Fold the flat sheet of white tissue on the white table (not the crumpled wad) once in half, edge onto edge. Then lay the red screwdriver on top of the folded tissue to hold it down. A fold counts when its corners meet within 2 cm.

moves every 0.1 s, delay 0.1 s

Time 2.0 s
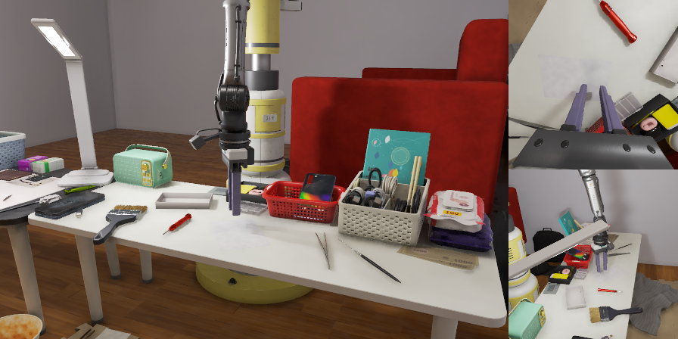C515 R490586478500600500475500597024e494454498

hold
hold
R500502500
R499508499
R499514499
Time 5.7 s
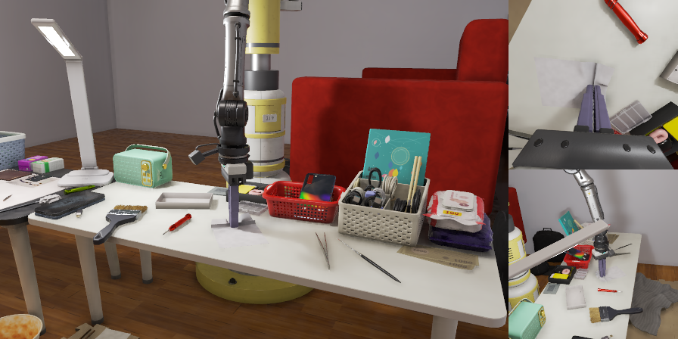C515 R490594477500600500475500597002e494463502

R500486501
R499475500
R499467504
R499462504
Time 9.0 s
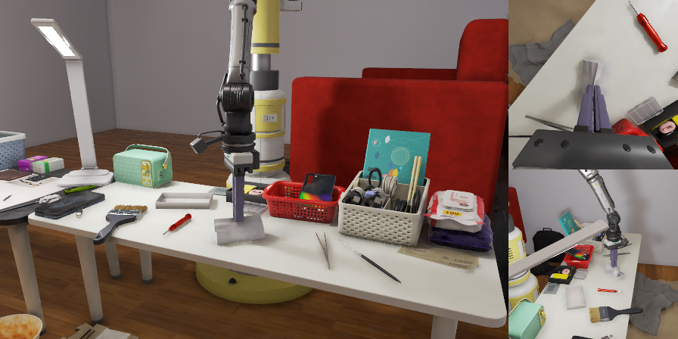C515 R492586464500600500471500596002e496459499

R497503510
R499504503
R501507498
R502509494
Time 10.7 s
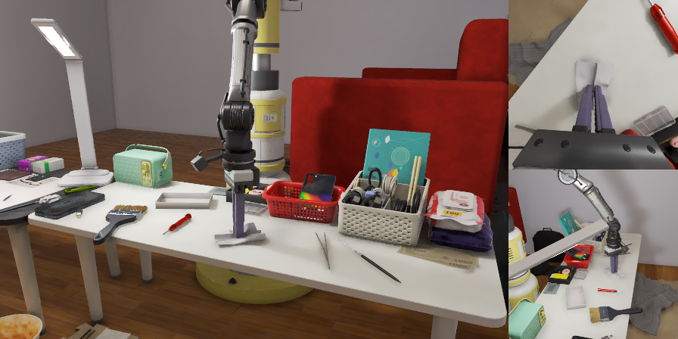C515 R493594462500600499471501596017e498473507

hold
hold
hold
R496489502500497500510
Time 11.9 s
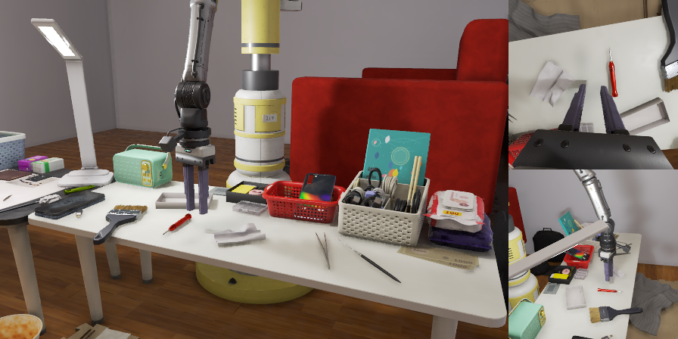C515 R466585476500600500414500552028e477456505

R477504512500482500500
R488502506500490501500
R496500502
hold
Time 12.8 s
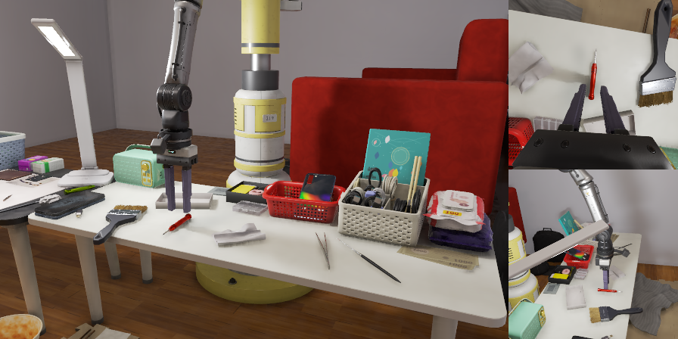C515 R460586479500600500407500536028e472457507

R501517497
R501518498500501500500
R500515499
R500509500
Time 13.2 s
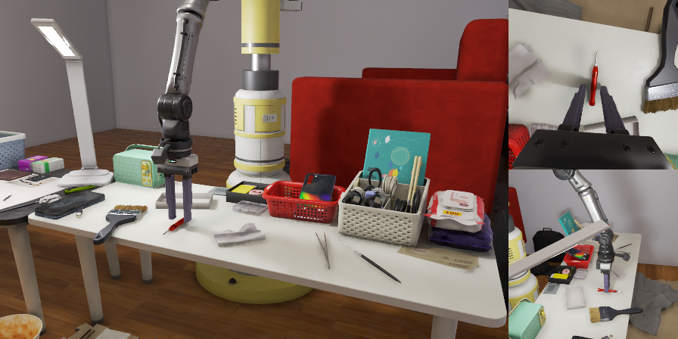C515 R460593479500600500407500537028e474467510

hold
hold
hold
R500500500500500500494
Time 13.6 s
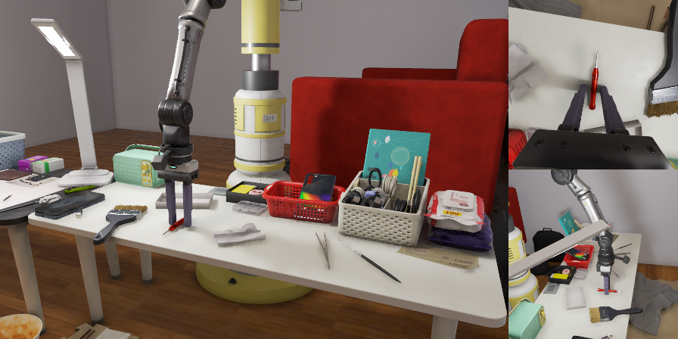C515 R460594479500600500407500537028e474468511

hold
hold
R500500500500500500494
hold
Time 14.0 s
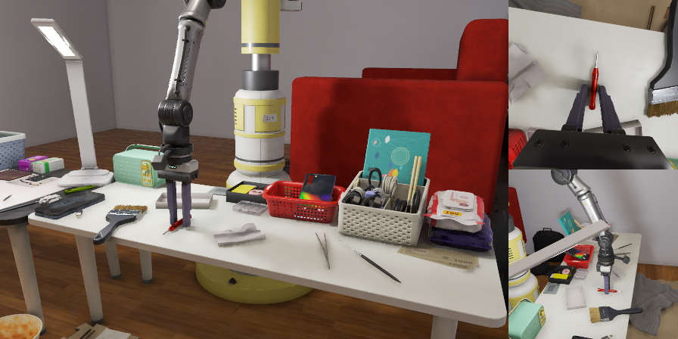C515 R460594479500600500407500537016e474468511

R500500500500500500494
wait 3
R500500500500500500495
hold
hold
R501488499
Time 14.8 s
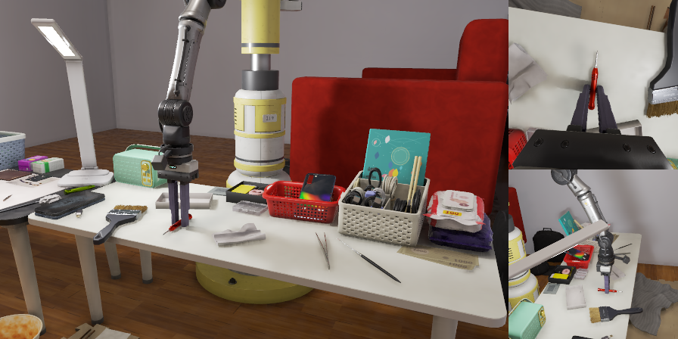C515 R460594479500600500407500537013e474468511

R504476498500502500500
R515476493500507500500
R528482489501512500500
R536487485501515500500
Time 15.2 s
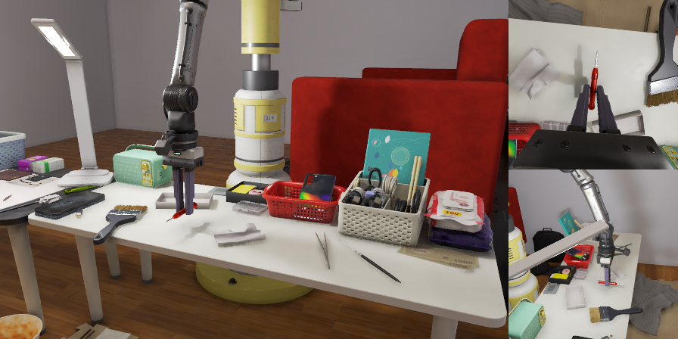C515 R467585476500600500411500546013e477456505

R539491483500517499500
R541497484500518499500
R541503484500518500500
R538508485500517500500
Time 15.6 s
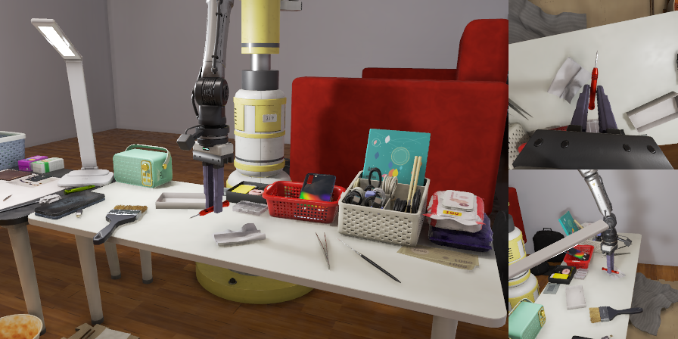C515 R484583468500600501427499568013e491456500

R532511485499515499500
R520517491499509499500
R508520496
R502517499500501500500
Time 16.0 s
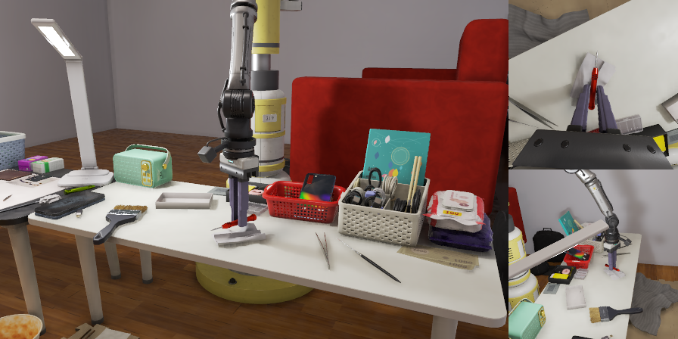C515 R494590464500600500438500578013e498466503

R500512500
R499507500
hold
hold
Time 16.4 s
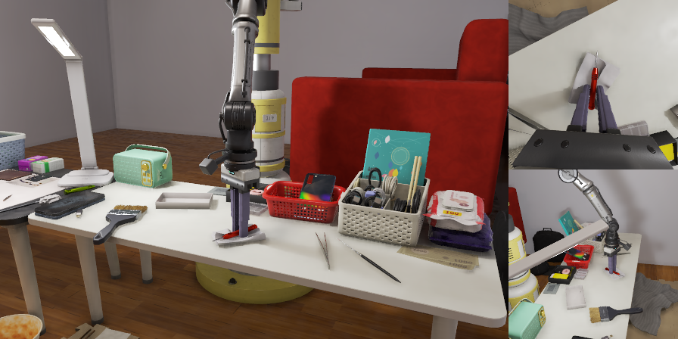C515 R494594464500600500438500579013e498472506

hold
R500500500500500500511
hold
hold
hold
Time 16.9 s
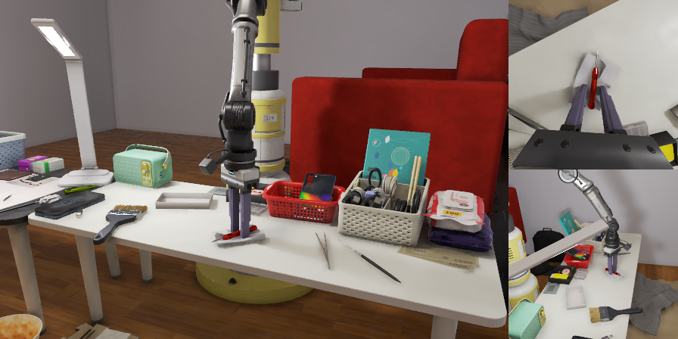C515 R494594464500600500438500579024e498472506

hold
hold
hold
hold
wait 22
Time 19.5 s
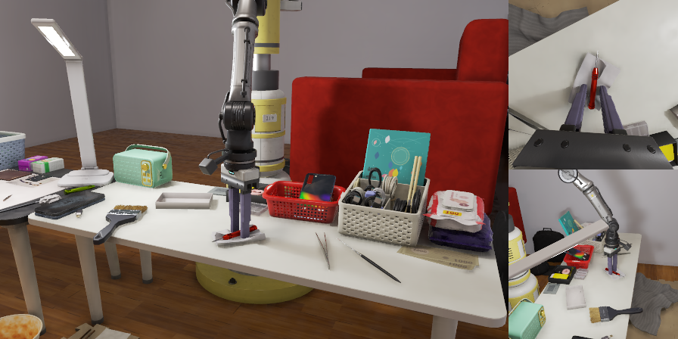C515 R494594464500600500438500579024e498472506

hold
hold
hold
hold
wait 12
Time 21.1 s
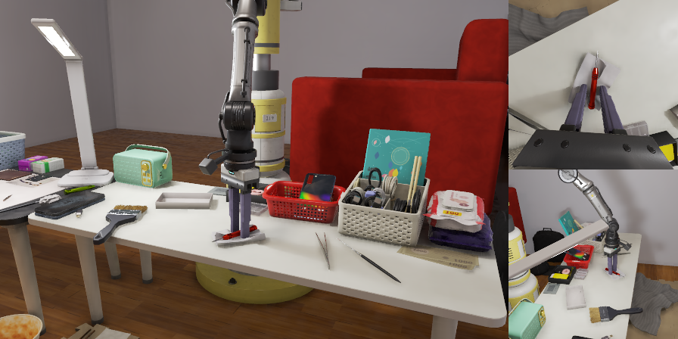C515 R494594464500600500438500579024e498472506

hold
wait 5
R500499500
R500495500
R500490500
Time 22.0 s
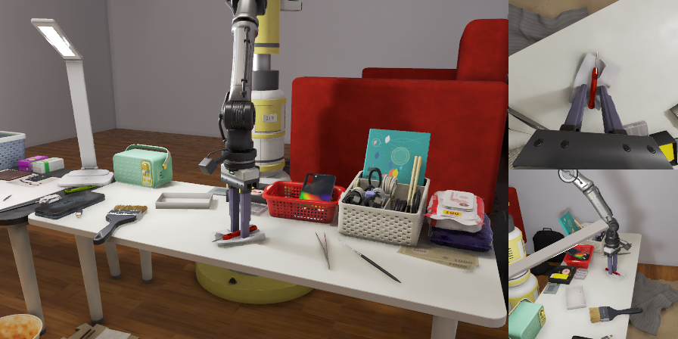C515 R494593464500600500438500579024e498470505

R500481500
R500476500
R500484500
R500495501
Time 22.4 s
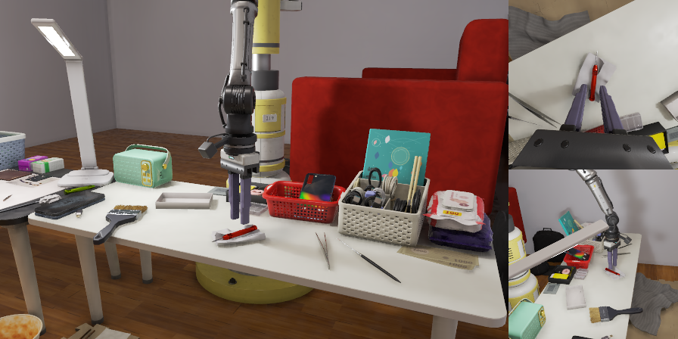C515 R494585464500600500438500579024e497459500

hold
hold
R500484500500500500540
R500467500500500500540
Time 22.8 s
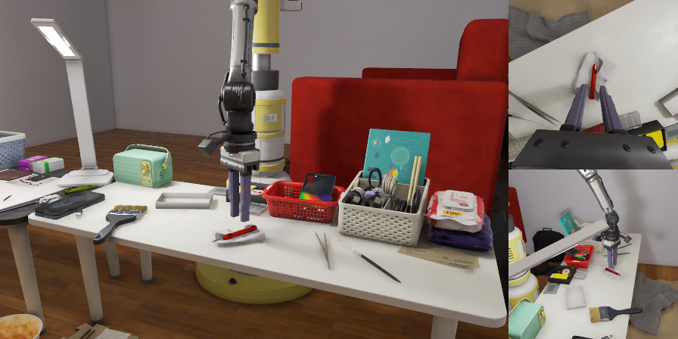C515 R494582464500600500438500579031e497455499

R500460499500500500540
R500464501500500500535
R500473500
R500485500
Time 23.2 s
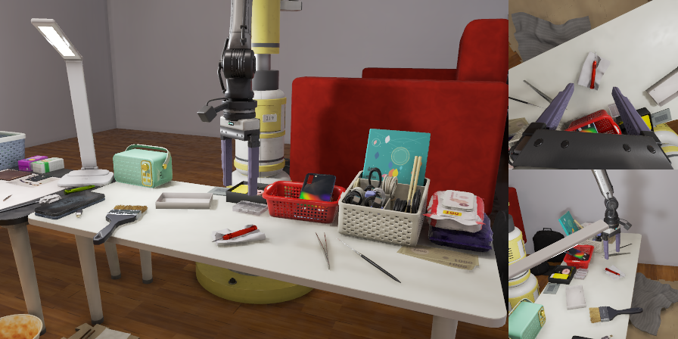C515 R494567464500600499438501579080e497438496

R500494500
hold
hold
R500500500
hold
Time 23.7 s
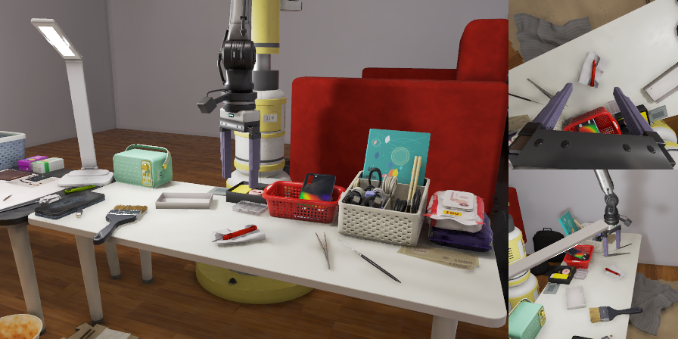C515 R494565464500600500438500579080e497436495

hold
hold
hold
hold
hold
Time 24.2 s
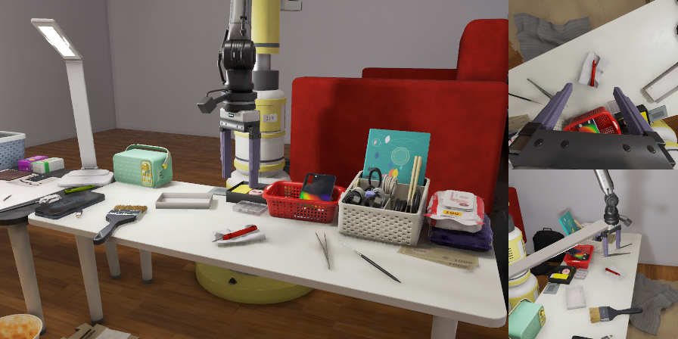C515 R494565464500600500438500579080e497436495

hold
hold
hold
hold
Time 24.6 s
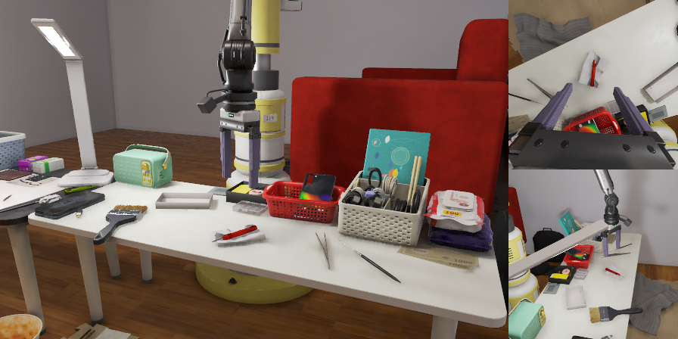C515 R494565464500600500438500579080e497436495

hold
hold
hold
hold
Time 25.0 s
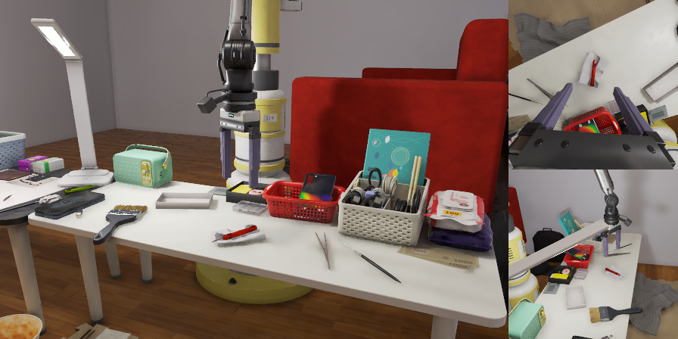C515 R494565464500600500438500579080e497436495

done
